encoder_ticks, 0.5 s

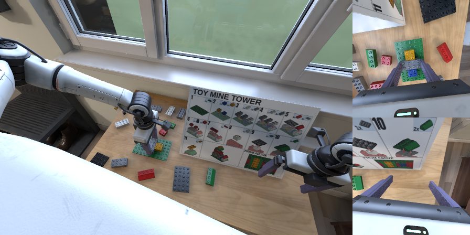R joints 66 59 -86 112 -108 79 -126, 398 -271 67, 0 0 -100, 0 -100 0, 128. L joints 86 52 -119 115 -108 62 -14, 367 237 29, 0 0 -100, -99 -13 0, 62. Torso joints 398. Base. Head 22 52. Camera 139 28 595, 57 23 -79, 38 -93 0
2797,2724,1071,3323,821,2948,613,128,3025,2637,689,3361,820,2758,1891,62,398,0,0,2048,2299,2640

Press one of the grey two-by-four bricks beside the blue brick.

2797,2722,1071,3320,823,2949,612,128,3004,2630,687,3341,812,2738,1885,51,398,0,0,2048,2299,2640
